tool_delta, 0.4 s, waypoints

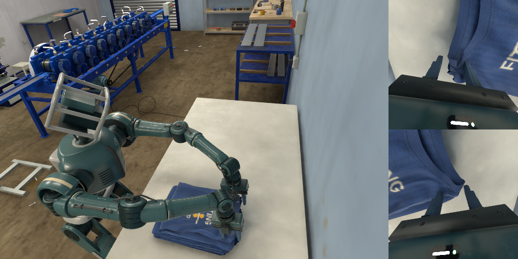R 82 917 557, 16 99 -4, 94 -16 -31, 50. L 131 921 725, 17 98 -5, -94 17 31, 49. Base. Camera 1817, -4 58 81, 100 7 0

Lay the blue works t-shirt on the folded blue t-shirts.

R500544506476500500500 L498454504524500499500 B500500500
